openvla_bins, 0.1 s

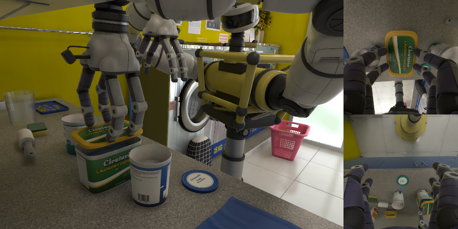R -54 -179 991, -4 96 29, 72 23 -65, 202, tips 29 -117 235, 29 116 235, -29 116 235, -29 -116 235. L -169 26 619, -11 93 35, -72 -31 62, 82, tips 29 53 234, 29 -55 234, -29 -55 234, -29 57 234. Camera 382, 4 -96 -29

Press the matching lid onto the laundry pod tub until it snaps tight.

128 128 128 128 128 128 255 128 128 128 128 128 128 128 128 128 128 128 128 128 128 128 128 128 128 84 128 128 128 128 128 128 128 128 128 128 128 128
